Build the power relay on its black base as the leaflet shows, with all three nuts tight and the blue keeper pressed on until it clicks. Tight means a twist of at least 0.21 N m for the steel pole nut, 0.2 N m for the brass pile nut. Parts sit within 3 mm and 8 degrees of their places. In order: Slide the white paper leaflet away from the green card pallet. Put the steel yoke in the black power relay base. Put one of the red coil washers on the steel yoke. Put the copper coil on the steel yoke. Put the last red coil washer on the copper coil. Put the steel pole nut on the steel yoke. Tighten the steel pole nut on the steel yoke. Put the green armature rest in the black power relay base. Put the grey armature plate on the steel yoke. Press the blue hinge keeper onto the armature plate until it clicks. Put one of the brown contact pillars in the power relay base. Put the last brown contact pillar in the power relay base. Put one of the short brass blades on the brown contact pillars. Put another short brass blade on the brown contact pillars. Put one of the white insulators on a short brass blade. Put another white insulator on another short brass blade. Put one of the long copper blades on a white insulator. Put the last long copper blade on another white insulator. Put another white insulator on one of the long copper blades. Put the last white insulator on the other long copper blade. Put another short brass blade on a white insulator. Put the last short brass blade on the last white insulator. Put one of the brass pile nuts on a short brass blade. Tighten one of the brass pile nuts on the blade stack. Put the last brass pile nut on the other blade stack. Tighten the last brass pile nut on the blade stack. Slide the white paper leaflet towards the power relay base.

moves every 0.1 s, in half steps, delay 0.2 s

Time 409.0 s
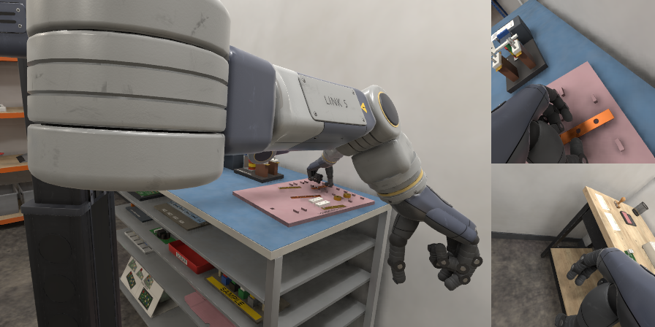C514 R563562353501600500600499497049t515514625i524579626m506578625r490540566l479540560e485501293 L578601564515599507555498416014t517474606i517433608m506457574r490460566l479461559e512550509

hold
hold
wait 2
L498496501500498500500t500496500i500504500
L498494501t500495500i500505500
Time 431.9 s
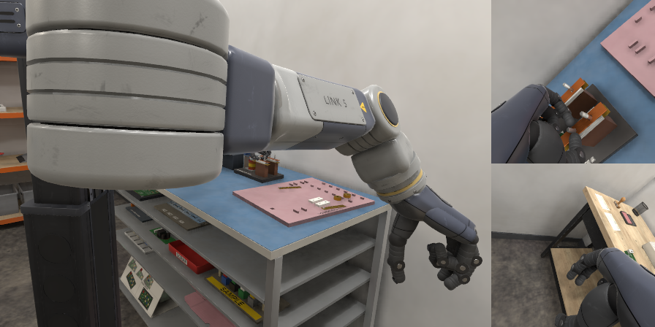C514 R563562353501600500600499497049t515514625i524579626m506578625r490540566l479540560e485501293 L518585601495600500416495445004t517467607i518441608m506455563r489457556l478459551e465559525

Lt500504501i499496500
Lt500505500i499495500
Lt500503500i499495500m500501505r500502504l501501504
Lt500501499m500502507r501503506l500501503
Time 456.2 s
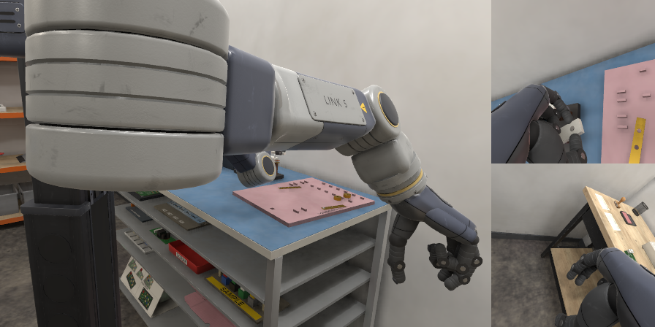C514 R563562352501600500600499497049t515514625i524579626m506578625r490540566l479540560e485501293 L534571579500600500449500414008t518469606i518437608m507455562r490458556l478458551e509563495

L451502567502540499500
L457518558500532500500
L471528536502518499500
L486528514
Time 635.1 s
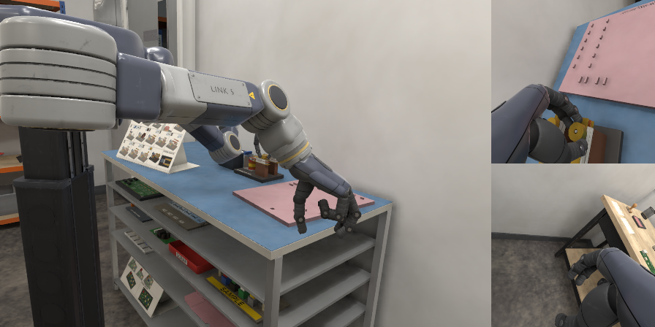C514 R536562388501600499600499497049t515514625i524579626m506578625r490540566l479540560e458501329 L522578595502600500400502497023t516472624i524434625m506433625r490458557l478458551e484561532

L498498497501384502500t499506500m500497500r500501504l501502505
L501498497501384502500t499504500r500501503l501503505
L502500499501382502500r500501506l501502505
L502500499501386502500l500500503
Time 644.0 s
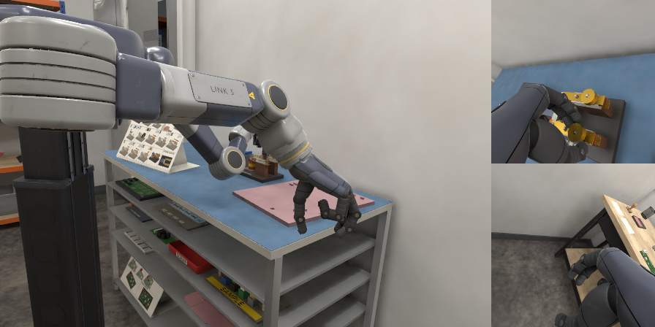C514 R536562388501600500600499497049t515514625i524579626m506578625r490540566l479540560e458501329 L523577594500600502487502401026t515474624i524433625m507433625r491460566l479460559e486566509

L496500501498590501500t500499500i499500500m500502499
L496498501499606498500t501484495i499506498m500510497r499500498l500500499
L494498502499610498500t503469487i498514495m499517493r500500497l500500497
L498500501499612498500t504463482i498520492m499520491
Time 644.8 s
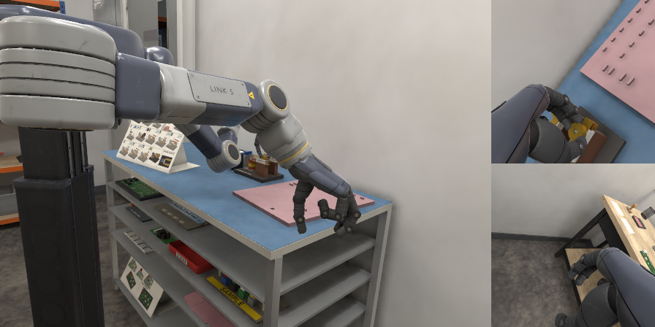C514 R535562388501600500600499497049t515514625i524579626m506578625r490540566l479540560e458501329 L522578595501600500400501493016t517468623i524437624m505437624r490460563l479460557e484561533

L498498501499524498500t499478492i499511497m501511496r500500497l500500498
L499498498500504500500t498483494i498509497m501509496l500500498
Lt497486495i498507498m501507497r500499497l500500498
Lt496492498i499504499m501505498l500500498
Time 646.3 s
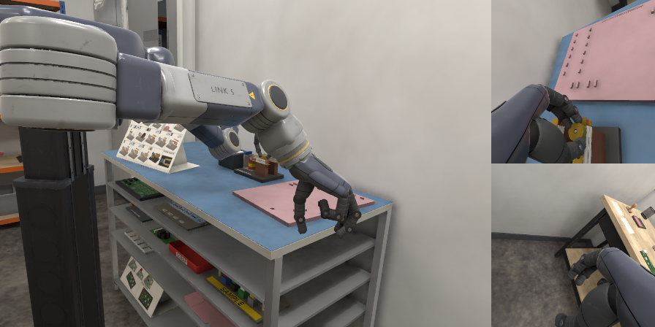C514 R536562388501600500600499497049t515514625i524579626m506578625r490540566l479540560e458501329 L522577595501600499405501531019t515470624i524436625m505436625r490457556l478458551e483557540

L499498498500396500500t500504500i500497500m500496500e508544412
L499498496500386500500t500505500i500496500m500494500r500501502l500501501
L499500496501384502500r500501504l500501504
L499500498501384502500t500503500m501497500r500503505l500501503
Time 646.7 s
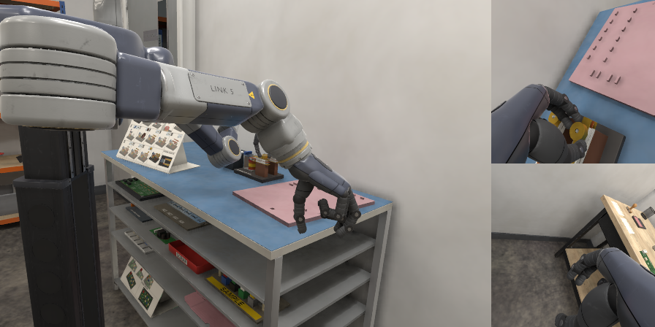C514 R535562388501600499600499497049t515514625i524579626m506578625r490540566l479540560e458501329 L522577595501600500404501473026t515473624i524432625m505432625r490458556l478458551e484565525

L499500498500384500500i500499500r500501506l501501505
L500500500501384502500t500502501l500500503
L502498499503406501500i500499500r500499503l500500503
L502496499503452501500r500500502l500500502e518486483
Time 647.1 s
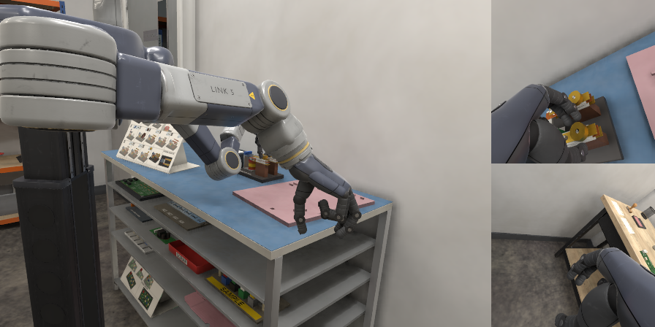C514 R536562388501600500600499497049t515514625i524579626m506578625r490540566l479540560e458501329 L522577595501600500461501408032t515476624i524430625m506429625r490460562l479460556e485567511

Lr500500502
Lr500500502
Ll500500501
hold
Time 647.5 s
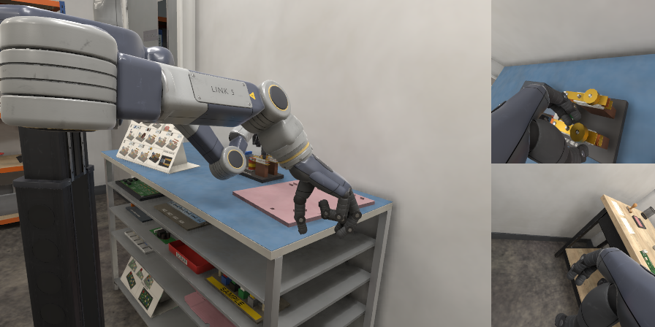C514 R536562388501600500600499497049t515514625i524579626m506578625r490540566l479540560e458501329 L522577595500600502492502400034t515478625i524429625m506429625r490460565l478460558e487565509

Ll500501501
L500502500
hold
Ll501500500
hold
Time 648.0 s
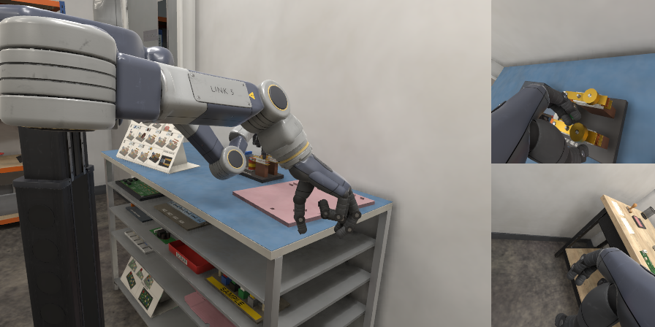C514 R536562388501600500600499497049t515514625i524579626m506578625r490540566l479540560e458501329 L523577595500600502492502400034t515478625i524429625m506429625r490460566l478461559e487566509

hold
L499500498500504500500t500493500i500505500m500505500
L499500498500508500500
L499498498500516500500i500505500m500505500
L497498499500530500500t500498500
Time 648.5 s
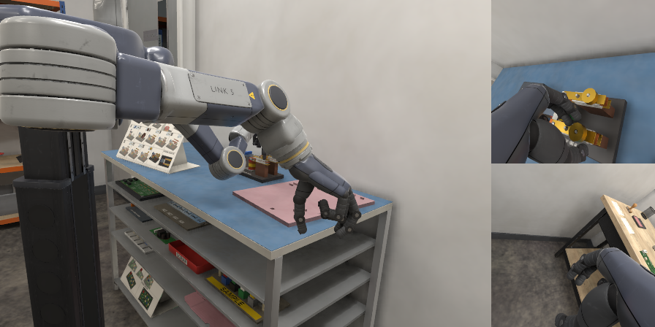C514 R536562388501600500600499497049t515514625i524579626m506578625r490540566l479540560e458501329 L523577594500600502489502401026t515474625i524432625m506432625r490460566l479461559e487566509

L496500501500562500500t501489497i499505499m500505498r500500499l500500499
L497500502500594500500t502479493i498510497m499510496r500500497l500500497
L497498502499608498500t503472489i498513496m499514494
L495498503499610498500t502472488i498512496r500500497
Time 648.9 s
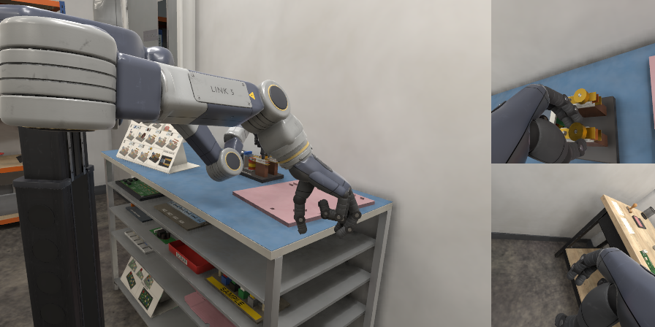C514 R535562388501600500600499497049t515514625i524579626m506578625r490540566l479540560e458501329 L523578594500600501437501422018t516469624i523436625m506435625r490460564l479461558e484568513

L497498502499610498500t501471488i498513496m500515494r500500497l501499498
L498498504499610498500t500473489m500514495l501499498
L498498504499612498500t500475490i499512496m500513495r500500497l501499498e503452587
L498498504501604497500t499477491i499509497m500510496r500500497l500500498
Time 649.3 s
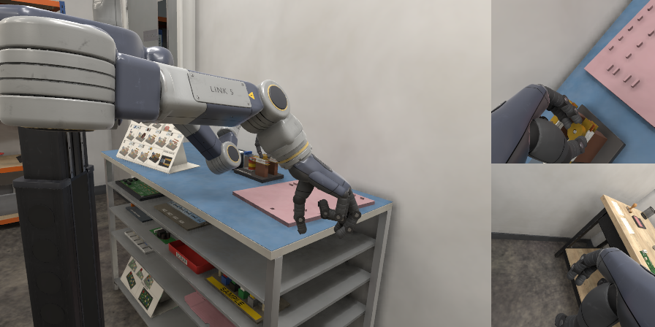C514 R535562388501600500600499497049t515514625i524579626m506578625r490540566l479540560e458501329 L522578595501600500400501495017t517468624i523437625m506436625r490460561l479460555e483563529

L499498503499564498500t498482494i499507498m500508497l500500498
Lt497485495i499505498m500507497r500499497l500500498
L498496501500502500500t496488496i499504499m500506498l500499498
Lt496490497i500503499m500505498
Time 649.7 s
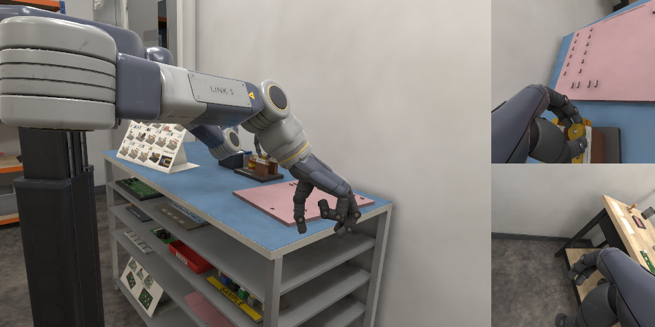C514 R535562388501600500600499497049t515514625i524579626m506578625r490540566l479540560e458501329 L522577595502600499406502534018t517469624i524437625m506435625r491459558l479460552e483556541

Lt497493498m500504499
L498498501500494500500t499497500i500501500m500502500l500500501
L498498501500482500500t501500500i500499500m500499500r500500501l500501501
L500500500501442502500t501502500i500498500m500498500
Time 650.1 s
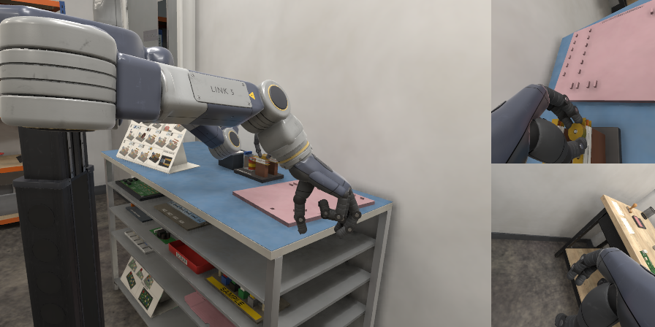C514 R536562388501600500600499497049t515514625i524579626m506578625r490540566l479540560e458501329 L522577595502600499405502533019t516469624i524436625m506435625r491459557l479459552e483557540

L500500500499402503500t501503499i500497499m500497499
L498500497498386501500t500503500i499496500m500496500
L499498496500384500500t499507500i499494500m500496500r500501503l500500502e503534408
L501498497501384502500i500496501r500502503
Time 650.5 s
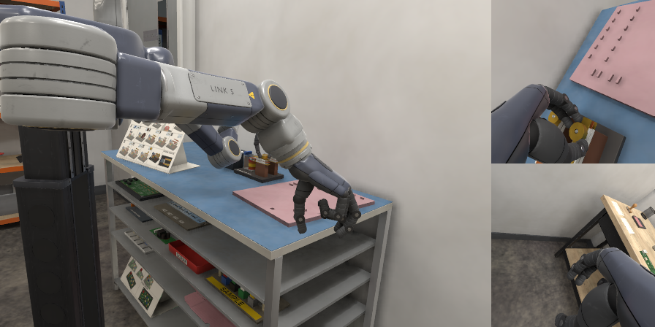C514 R536562388501600499600499497049t515514625i524579626m506578625r490540566l479540560e458501329 L522578595501600500408501460027t517473624i524432625m506431625r491459558l478460553e483565526

L499498498501384502500t499504500r500501506l501501505
L499498498501384502500t499501500l500500503
L500500500501392502500l500500503
L501498502503432501500r499500502l500500502
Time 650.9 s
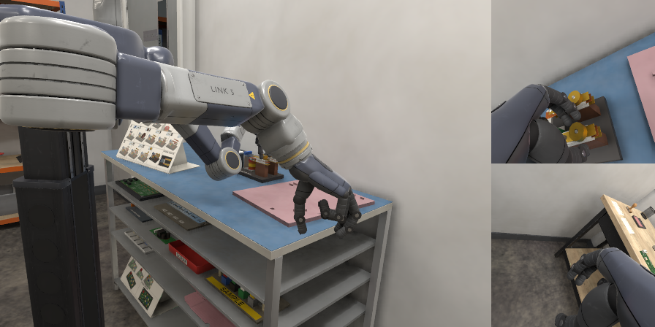C514 R536562388501600500600499497049t515514625i524579626m506578625r490540566l479540560e458501329 L522577594501600500463501407034t516478624i524429625m506429625r491461563l479461557e485567511

Lr499500502
hold
Lr500499501l500500501
L499500498t500495500i500505500m500504500
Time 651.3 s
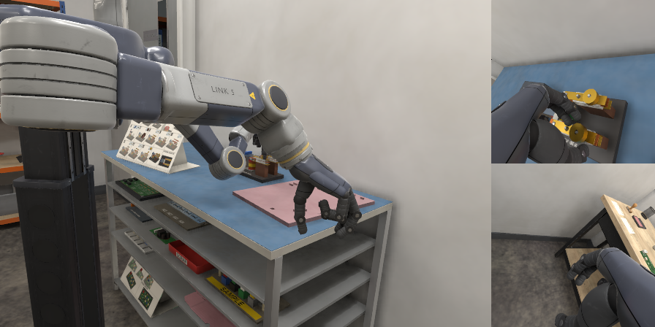C514 R536562388501600500600499497049t515514625i524579626m506578625r490540566l479540560e458501329 L523577595500600502492502400034t515478624i524429625m506429625r490461566l479461559e487566509

L499500498500504500500m500505500
L499502498500508500500t500495500i500506500m500505500
L498500501500516500500t500495500i500505500m500505500
L497500502500530500500t500496499i499502499m500502499
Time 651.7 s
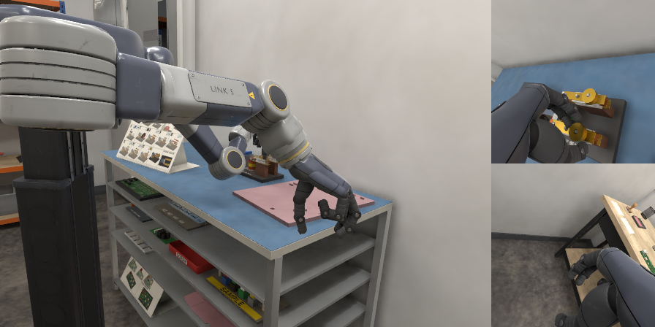C514 R536562388501600500600499497049t515514625i524579626m506578625r490540566l479540560e458501329 L523577594500600502487502401024t516473624i524434626m506433626r490460566l478460559e487566509

L496500501498562501500t501484495i498507498m500508497r500500498l501500498
L494500499498594501500t502476491i498511496m500511495r500500497
L496498501499608498500t502473489i498514495m499514494l501500497
L496498501499610498500t502471487i498516494m499515493r500500497e501484562
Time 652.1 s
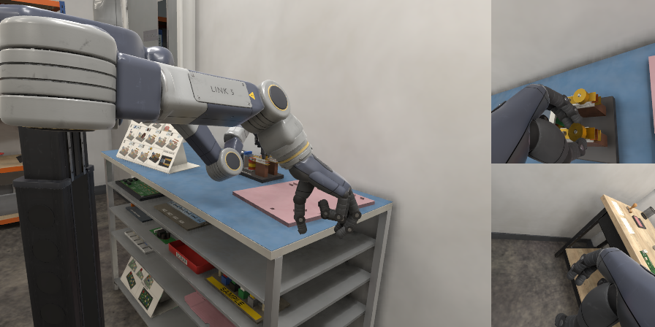C514 R536562388501600500600499497049t515514625i524579626m506578625r490540566l479540560e458501329 L523578594500600501446501416018t517469623i523436625m506435625r490460565l479460558e484568513

L497498502501610497500t501470487i498517494m499517493r500500497l501500498
L498496504501610497500t501471488l500500498
L498496504499612498500t500473489i498515495m500514494r500500497l500500498
L498496504499604498500t499476490i498512496m500512495l500500498
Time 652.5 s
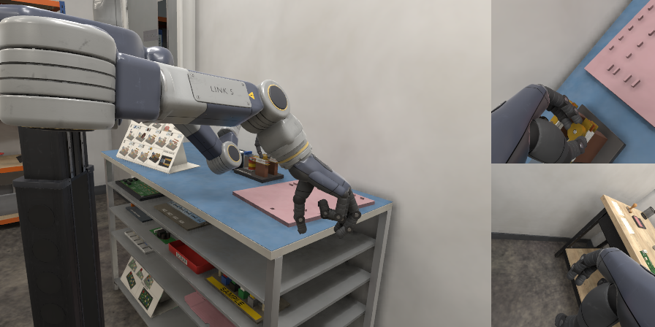C514 R535562388501600500600499497049t515514625i524579626m506578625r490540566l479540560e458501329 L522578594501600501401501484016t517468624i524438625m505437625r490460561l479460555e484563529

L498496504499564498500t498481493i498508497m500509496r500499497l500499498
Lt498485495i499506498m501507497r500499497l500499498
L498496501t497488497i499505499m501505498l500499498
Lt497490497r500499498
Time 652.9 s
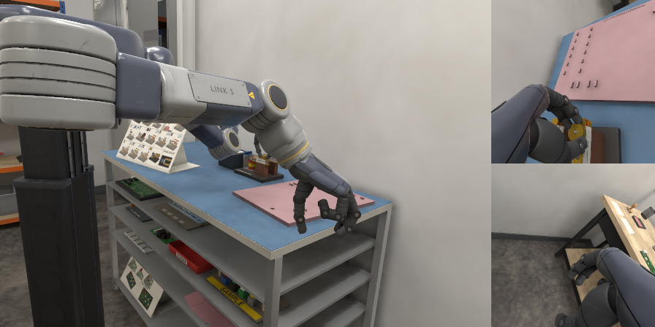C514 R535562388501600500600499497049t515514625i524579626m506578625r490540566l479540560e458501329 L522578595501600499406501534017t517469624i524437625m506436625r490459558l479459553e483557541

Lt498492498i499504499m500504499
L498498501500494500500t500497499i500501499m500502499r500500501
L498498501500482500500t501500500i500499500m499500500l500500501
L500498500500444500500t501502500i500498500m500498500e511524452
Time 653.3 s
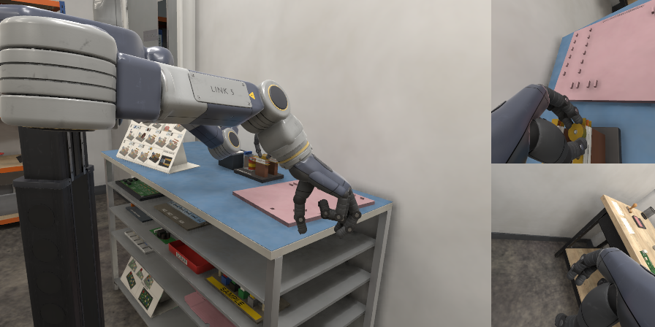C514 R536562388501600500600499497049t515514625i524579626m506578625r490540566l479540560e458501329 L522577595501600499405502532019t516470624i524437625m506435625r490459557l478459552e483557540

L499498498500404500500t500503500i500497500m500497500
L498498497501388502500t500503500i500496500m500496500
L498498497501384502500t499506500i500494500m500496500r500500502l500500502
L499500496500384500500t499505500i500496500m500497500l500500503e503524416
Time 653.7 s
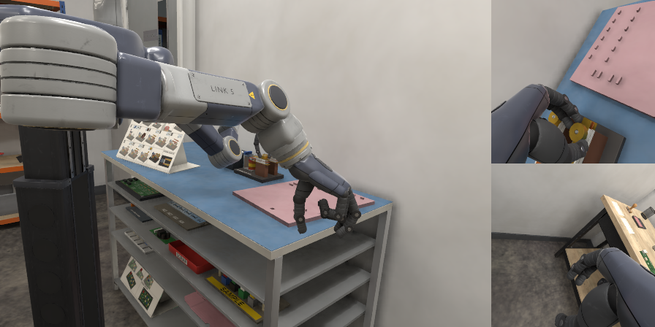C514 R536562388501600499600499497049t515514625i524579626m506578625r490540566l479540560e458501329 L522577595501600500404501471026t517473624i524433625m506432625r490459558l478459552e484564526

L501500497500384500500t499503500m500498500r500501506l501502505
L500500500501384502500t499501500
L500500500501392502500r500500504l500500502
L502498499503432501500i500499500r500500502l500500502
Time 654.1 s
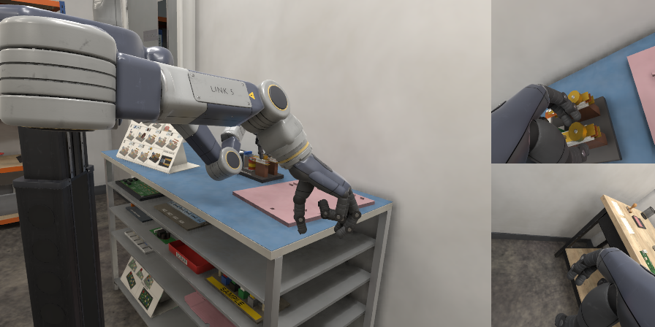C514 R536562388501600500600499497049t515514625i524579626m506578625r490540566l479540560e458501329 L522578594501600501472501404034t516478624i524429625m506429625r491460564l479461557e485567511

Lr500500502
L498498501
hold
hold
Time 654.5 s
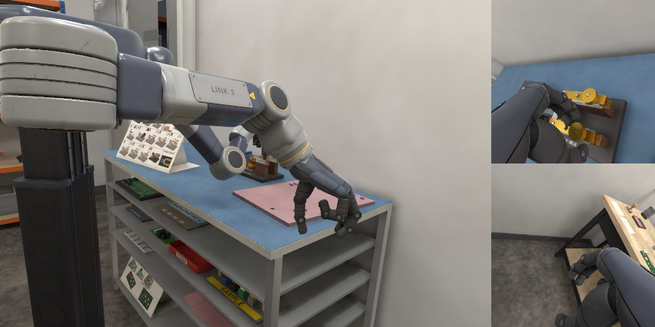C514 R536562388501600500600499497049t515514625i524579626m506578625r490540566l479540560e458501329 L523577594500600502492502400034t515478624i524429625m506429625r491460566l479461559e487566508

hold
L499500498500504500500t500495500i500504500m500505500
L497500499500508500500
L497500499500516500500i500504500m500505500
L497500499500530500500t500496500i500504500m500504500
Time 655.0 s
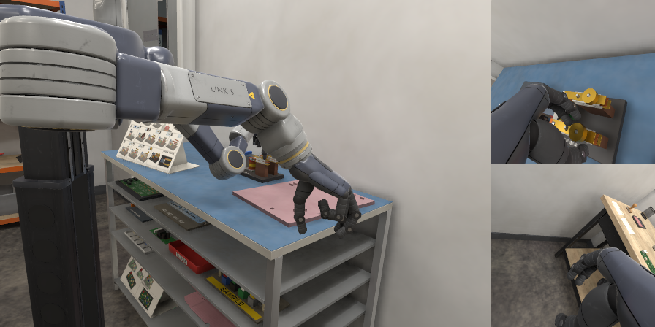C514 R536562388501600500600499497049t515514625i524579626m506578625r490540566l479540560e458501329 L523577594500600502490502401030t515476624i524430625m506431625r490460566l479461559e487566509

L497500499498562501500t500496500i500504500m500501500
L496500501498594501500t499500500i499500500m500501499
L496498501499608498500t500492498i499503499m500506498r500500499l500500499
L497498502499610498500t502479492i498510497m500512495r500500497l500500497
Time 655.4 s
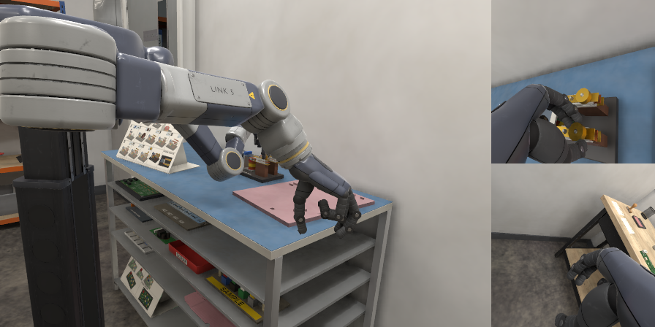C514 R536562388501600500600499497049t515514625i524579626m506578625r490540566l479540560e458501329 L523577594500600501455501411022t516471624i524434625m506434626r490460566l479461559e484568513

L498498501499610498500t504467485i498517494m499518492l501500497
L497498499499610498500t504466484i498518494m499517492r500500497e504464582
L499498498501612497500i498518494m499518492r500500497l501499498
L500496500501604497500t503469486i497517494l500500498
